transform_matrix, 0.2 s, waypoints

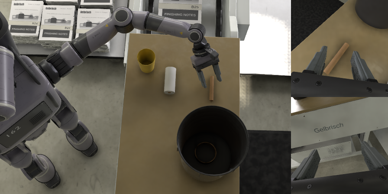R 296 -323 1161, 65 59 -47, 67 -74 0, 94. L 474 663 1132, 71 -22 -67, -29 -96 0, 55. Camera 838 98 2827, -27 18 -94, 65 75 -4
right matrix: 0.355 0.668 0.654 0.296 0.315 -0.744 0.589 -0.323 0.880 -0.003 -0.474 1.161; gripper: 0.094
left matrix: 0.641 -0.293 0.709 0.474 -0.195 -0.956 -0.218 0.663 0.742 0.002 -0.670 1.132; gripper: 0.055

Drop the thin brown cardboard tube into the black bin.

right matrix: 0.355 0.668 0.654 0.296 0.315 -0.744 0.589 -0.323 0.880 -0.003 -0.475 1.161
left matrix: 0.643 -0.285 0.711 0.484 -0.190 -0.958 -0.213 0.659 0.742 0.001 -0.670 1.110
